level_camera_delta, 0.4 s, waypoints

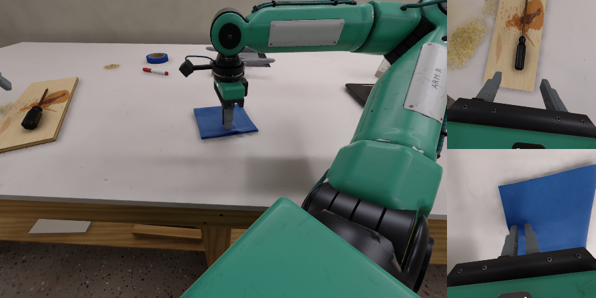R 10 275 407, 0 100 0, -23 0 97, 13. L -503 155 357, -22 85 48, 91 0 41, 70. Camera 307, 0 68 74, 100 0 0

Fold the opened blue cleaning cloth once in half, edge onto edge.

R500418500500500500567 L500500500500500500500
